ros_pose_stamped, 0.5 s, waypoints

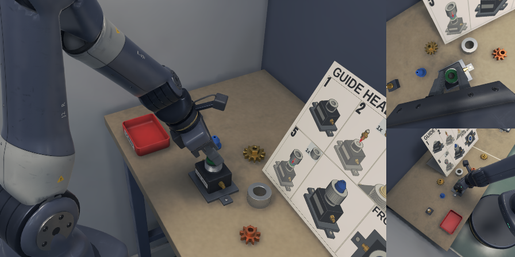R 382 -224 93, 25 -44 -86, -87 -48 -1, 30. Camera -298 -351 736, 75 19 -64, 24 -97 -1
pose: {position: {x: 0.3823, y: -0.2235, z: 0.0934}, orientation: {x: 0.831, y: -0.491, z: 0.226, w: 0.130}}
gripper: {position: 0.0297}

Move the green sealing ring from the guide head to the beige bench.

pose: {position: {x: 0.3832, y: -0.2230, z: 0.1172}, orientation: {x: 0.832, y: -0.489, z: 0.227, w: 0.129}}
gripper: {position: 0.0216}
